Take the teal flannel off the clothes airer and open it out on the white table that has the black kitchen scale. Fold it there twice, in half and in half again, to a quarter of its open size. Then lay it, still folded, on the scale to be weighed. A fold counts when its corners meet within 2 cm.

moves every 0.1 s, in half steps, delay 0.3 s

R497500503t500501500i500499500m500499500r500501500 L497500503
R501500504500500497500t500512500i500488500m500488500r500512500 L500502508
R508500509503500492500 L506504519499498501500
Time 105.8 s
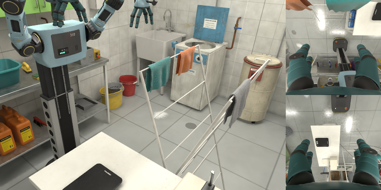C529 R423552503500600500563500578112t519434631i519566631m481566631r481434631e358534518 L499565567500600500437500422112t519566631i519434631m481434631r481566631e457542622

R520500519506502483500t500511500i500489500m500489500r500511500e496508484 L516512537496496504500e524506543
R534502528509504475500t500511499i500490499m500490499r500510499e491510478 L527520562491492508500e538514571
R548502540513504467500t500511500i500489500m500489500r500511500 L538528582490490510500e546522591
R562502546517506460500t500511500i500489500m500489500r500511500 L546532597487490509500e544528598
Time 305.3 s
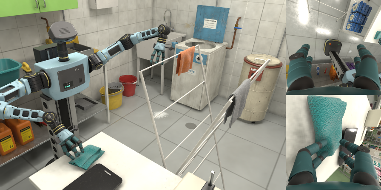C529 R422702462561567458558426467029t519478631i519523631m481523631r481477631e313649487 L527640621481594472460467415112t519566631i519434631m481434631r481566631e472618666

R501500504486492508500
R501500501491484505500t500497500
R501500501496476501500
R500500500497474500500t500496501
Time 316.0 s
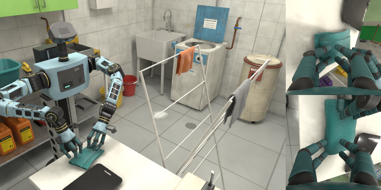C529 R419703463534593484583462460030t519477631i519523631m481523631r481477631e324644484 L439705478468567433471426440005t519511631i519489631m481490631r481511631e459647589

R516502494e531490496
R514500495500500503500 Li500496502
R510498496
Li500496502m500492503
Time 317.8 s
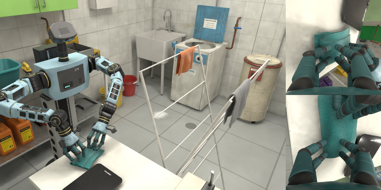C529 R422706461534593484583462460030t519477631i519523631m481523631r481477631e329643483 L439705478468567433471426440006t519511631i519489631m481489631r481511631e459647589

R501502501501500501500t500493500i500506500m500506500r500494500
R503502500501500504500t500488500i500510500m500510500r500488500
R507502499505500512500t500487500r500487500
R510500496506500516500t500490500r500488500
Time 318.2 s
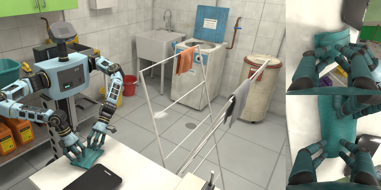C529 R422706461535592483583461460030t519477631i519523631m481523631r481477631e329643483 L439705478468567433471426440006t519511631i519489631m481489631r481511631e459647589

R511500498509500519500t500497500i500502500r500491500
R511502498509500519500t500502500r500492500
R510502496508500517500t500504500i500494499m500494499r500504500 Lm500492502
R509500497507500513500t500509499i500486497m500485497r500516498 Li500497501
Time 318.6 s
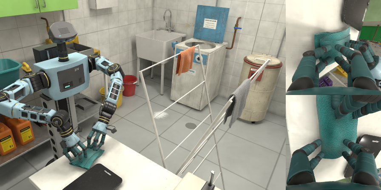C529 R424707460529595486585468459052t519464631i519532631m481532631r481467631e332643482 L439705478468567433471426440006t519511631i519489631m481489631r481511631e459647589

Rt500514497i500478494m500477494r500525495
R504498502t500512498i500483496m500483496r500519496
Ri500491498m500491498r500510498
Rt500504500i500496500m500497500r500505500 Lm500491503
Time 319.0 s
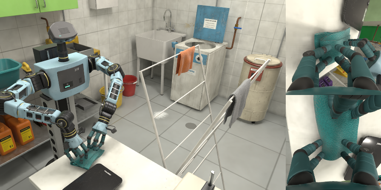C529 R425707460520598491588478458039t519469631i519525630m481524630r481473630e339642482 L439705478468567433471426440006t519511631i519489631m481489631r481511631e459647589

Rt500502500i500499501m500499501r500503500
Rt500501500i500500501m500500501r500501500
Rt500501500i500500501m500500501r500501500
Rt500500501i500500501m500500501r500500501
Ri500500501m500501501r500500501
Ri500501500
hold
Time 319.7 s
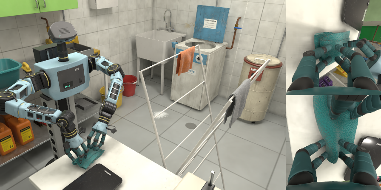C529 R425707460520598491588478458030t519474631i519520630m481520630r481479631e340642482 L439705478468567433471426440006t519511631i519489631m481489631r481511631e459647589

hold
R500496500
R501490501r500501500
R503484500r500500499
R503478500
R503474500r500501500
R501468501i500500501r500500501
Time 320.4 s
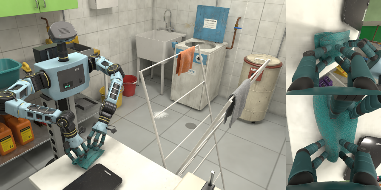C529 R425706460520598491588478458031t519474631i519521630m481521631r481478631e340641482 L439705478468567433471426440006t519511631i519489631m481489631r481511631e459647589

R501462501
R501462501 Lm500492502
R501466501i500499500r500501500
R500476503
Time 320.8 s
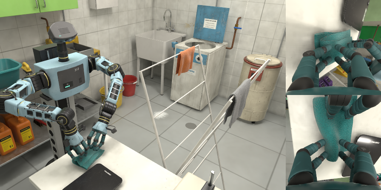C529 R426702459520598491588478458031t519474631i519521631m481521631r481478631e341640482 L439705478468567433471426440006t519511631i519489631m481489631r481511631e459647589

Rt500497500i500507500m500507500r500495500
Rt500493500i500512500m500512500r500490500
Rt500493500i500511500
hold
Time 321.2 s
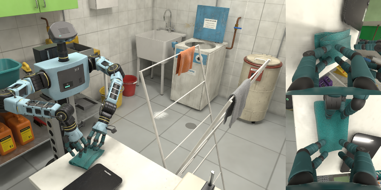C529 R426697459520598491588478458030t519475631i519521631m481521631r481478631e340639482 L439705478468567433471426440006t519511631i519489631m481489631r481511631e459647589

hold
Ri500501500
Lm500492503
hold
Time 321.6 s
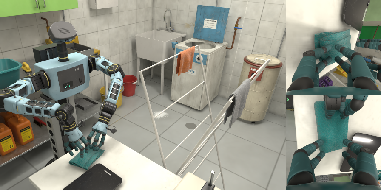C529 R426697459520598491588478458048t519468631i519532631m481532631r481468631e340639482 L439705478468567433471426440006t519511631i519489631m481489631r481511631e459647589

R503500503
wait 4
R499494501e506492500 L498500504m500492502
R499484501e504478502 L498488504e497490497
R500466503e504466502 L498470504e499474499
R498448504e504456502 L498450504m500493502e500458500
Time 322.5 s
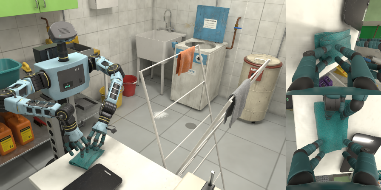C529 R426697459520598491588478458049t519468631i519532631m481532631r481468631e341639482 L439705478468567433471426440006t519511631i519489631m481489631r481511631e459647589

R498446504e506456500 L498446504i500499500e499456499
R498450504e506458500 L500450503i500502499m500503499e499460499
R500456503e507462499 L500458503m500506498e497464497
R500456503e507458499 L500456503m500506498e497462497
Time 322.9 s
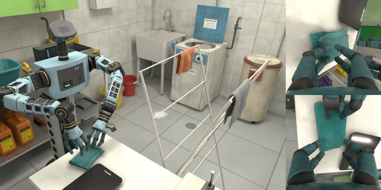C529 R426693459520598491588478458049t519468631i519532631m481532631r481468631e341634482 L439701478468567433471426439008t519511631i519487632m481483633r481511631e459643589

R500456503e506456500 L500456503m500504499e500460497
R498454504e504454499 L498454504e499460499
R498450504e504450499 L498450504e497456497
R499444501e506446500 L498444504e497450497
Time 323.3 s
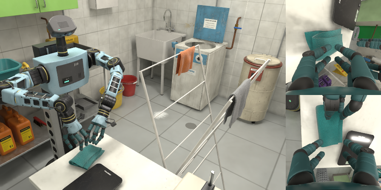C529 R426685459520598491588478458049t519468631i519532631m481532631r481468631e341627482 L439694478468567433471426440006t519511631i519488631m481487632r481511631e459635589

R500448503e506452500 L500448503e497454497
R500460503e507458499 L500460503e497464497
Re507470499 Le499478496
L498490504
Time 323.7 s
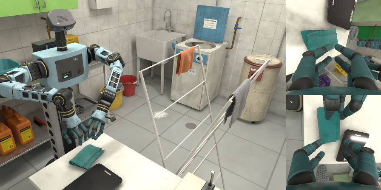C529 R426677459520598491588478458049t519468631i519532631m481532631r481468631e341619482 L439686478468567433471426440006t519511631i519488631m481488631r481511631e459627589

hold
hold
hold
L504500516499500501500t500507500i500494500m500494500r500507500
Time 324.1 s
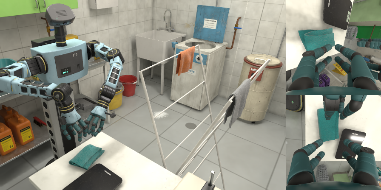C529 R426672459520598491588478458049t519468631i519532631m481532631r481468631e341613482 L439681478468567433471426440006t519511631i519488631m481488631r481511631e459622589

L511502533496500501500t500519500i500482500m500482500r500519500
L526508563493500504500t500526500i500474500m500474500r500526500
R501500504500500503500t500504500i500496500m500496500r500504500 L538512591488502505500
R504510507501500504500t500506499i500491499m500491499r500510498 L545516611487502507500t500511499
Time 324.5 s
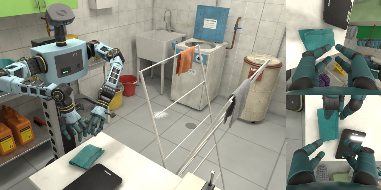C529 R426672459520598491588478458049t519468631i519532631m481532631r481468631e341613482 L439681479468567433471426440012t519514632i519486631m481486631r481514631e459621589

R507522510503500506500t500504500i500496500m500496500r500503500 L548520619486504508500t500502499i500497499m500497499r500503499
R511538515503500509500t500508498i500488497m500488497r500512497 L548524625484504509500t500511500i500488500m500488500r500512500
R514550515505500512500t500500501i500501500m500501500r500498500 L545530625484504509500t500521500i500479500m500479500r500521500
R516558518505500514500 L540538626483504511500t500519500r500520500
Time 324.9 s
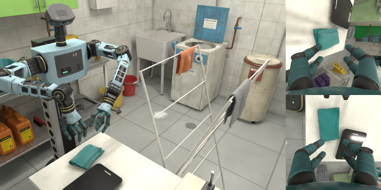C529 R427674460518598492588480458038t519472630i519527631m481527631r481474631e342613482 L446684495466561428473421446058t519537631i519463631m481463631r481537631e474621605

R518560519507500513500 L535542623483506511500
R518562522507500513500m500503501r500497501 L531548621480506511500
R518562522507500513500 L528548616480506511500
R516560520505500514500 L523542596484504509500
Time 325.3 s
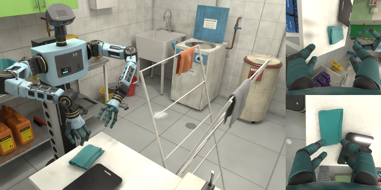C529 R429682462511599494589487457037t519473631i519526630m481526630r481474630e347615482 L452688513462553424476415453095t519556631i519445631m481445632r481555632e481628622

R515556516504500513500 L517530569488504508500
R512546513504500510500 L508516539
R508532509 L502508517
R504518504
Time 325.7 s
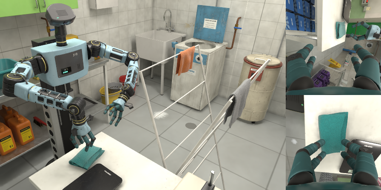C529 R432692465503600498590496457039t519473631i519527631m481528631r481472631e356619483 L457695530458543420480410462099t519558631i519442631m481443631r481558631e481644644

R500506503500500500500
hold
hold
hold
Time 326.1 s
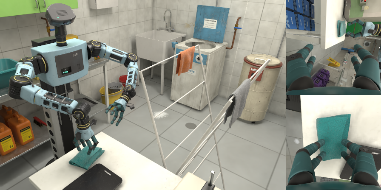C529 R433698466500600500590500457039t519473631i519527631m481528631r481472631e361622484 L457697533456541420481409464099t519558631i519442631m481442631r481558631e480648650

hold
hold
R497498500 L497498500
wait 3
R497502503t500506500i500496501m500495500r500505500
R497506503e507500502
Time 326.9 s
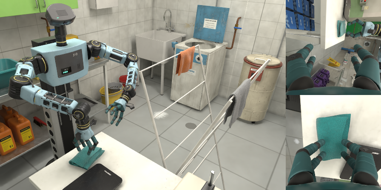C529 R433698466500600500590500457039t519473631i519527631m481528631r481472631e361622484 L457697533456541420481409464099t519558631i519442631m481442631r481558631e480648649

R497514503t500506500i500495500m500495500r500505500e510504502 L499500501
R497520503i500495500m500495500r500505500e513506502
R497524503t500504499i500494499m500495499r500505499
R497526503t500509497i500487496m500488496r500512496
R497528503t500500499i500499500m500499500r500501500
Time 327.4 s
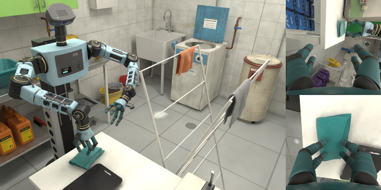C529 R433699466500600500590500457030t519478631i519524631m481524631r481476631e361622484 L457697533456541420481409464099t519558631i519442631m481442631r481558631e480648649

R497528503t500497501
R500522503
R498516504500498500500t500498501 L499498501
R498508510500488500500
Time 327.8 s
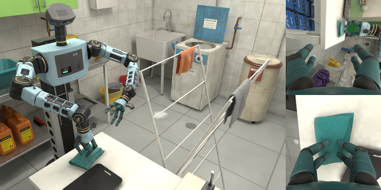C529 R433703466499600500590500457014t519485630i519515629m481516629r481484629e362624484 L457697533456541420481409464099t519558631i519442631m481442631r481558631e480648649

R495502518500476500500
R496502525500464500500
R496500531500458500500i500502500m500502501
R499500531500454500500r500498501
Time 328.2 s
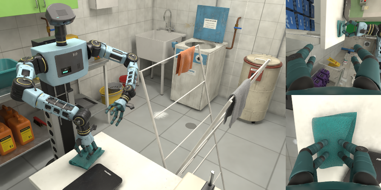C529 R433706467499600500591500458022t519480631i519519631m481519630r481481631e363625484 L457697533456541420481409464099t519558631i519442631m481442631r481558631e480648649

R502500528500454500500
R505502526500452500500i500502501m500502501e510496502
R506502524500452500500t500499500
R508500526501450501500r500498500
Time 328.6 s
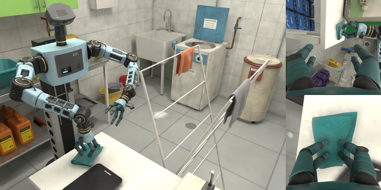C529 R432706471500600500598500479023t519480631i519519631m481519631r481481631e361625484 L457697533456541420481409464099t519558631i519442631m481442631r481558631e480648649

R508500526501450501500i500502501m500503501
R508500526500450500500
R505502526500450500500
R505502526500450500500t500498501
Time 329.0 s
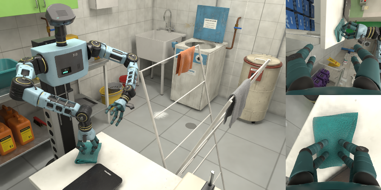C529 R434706474500600499600500506023t519481631i519520631m481519631r481480631e362624484 L457697533456541420481409464099t519558631i519442631m481442631r481558631e480648649

R506502527500450500500
R506502524500450500500m500503500
R508502523500448500500t500499500e517496503
R508502520501448501500i500503501e517496506
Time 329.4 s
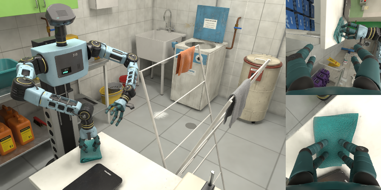C529 R435706478500600499594500533023t519480631i519520631m481519631r481479631e363625485 L457697533456541420481409464099t519558631i519442631m481442631r481558631e480648649

R509500519501448501500m500503501r500500501e514500506
R509500519500450500500r500501500e513504505
R509502519500450500500i500503500
R509502519500450500500
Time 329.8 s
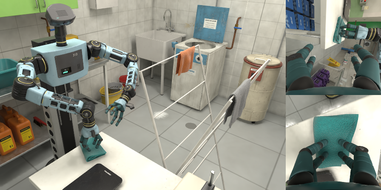C529 R437706482500600499579500562024t519480631i519520631m481520631r481479631e365624485 L457697533456541420481409464099t519558631i519442631m481442631r481558631e480648649

R509502519500450500500r500501500
R509502519500448500500
R509502519500448500500m500501500r500501500
R508502517500448500500
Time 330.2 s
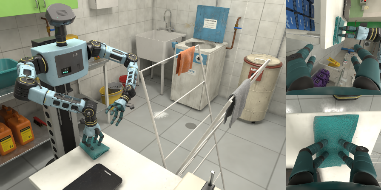C529 R438706485500600499558500581024t519480631i519520631m481521631r481479631e366625486 L457697533456541420481409464099t519558631i519442631m481442631r481558631e480648649

R508500517500450500500r500501500
R506500519500450500500e513502505
R506500519500450500500e513498505
R504502519500450500500e510500505
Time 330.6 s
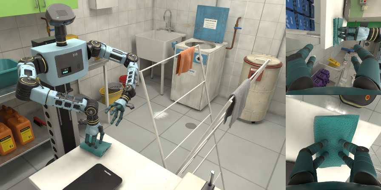C529 R440706487500600499536501593024t519480631i519520631m481521631r481480631e367626486 L457697533456541420481409464099t519558631i519442631m481442631r481558631e480648649

R499502517500448500500e508500503
R497502517500448500500i500502501m500501501
R495502515500450500500
R494500514500452500500t499500500
